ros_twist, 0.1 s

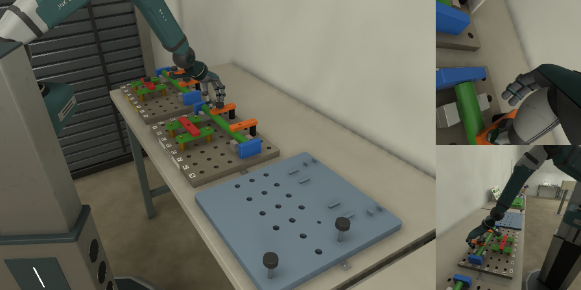R 462 -469 953, -12 -21 -97, 85 -53 1, 50, tips 15 14 125, 24 79 125, 7 79 125. Base. Camera -733 -509 1529, 84 3 -54, 0 -100 -6

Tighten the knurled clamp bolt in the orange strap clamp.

twist: {linear: {x: -0.040, y: -0.017, z: 0.003}, angular: {x: -0.28, y: 0.15, z: 0.28}}
gripper: {position: 0.050}
thumb: {thumb_x: 0.000, thumb_y: 0.000, thumb_z: 0.000}
index: {index_x: 0.000, index_y: 0.000, index_z: 0.000}
middle: {middle_x: 0.000, middle_y: 0.000, middle_z: 0.000}
cmd_vel: {linear: {x: 0.000, y: 0.000}, angular: {z: 0.00}}
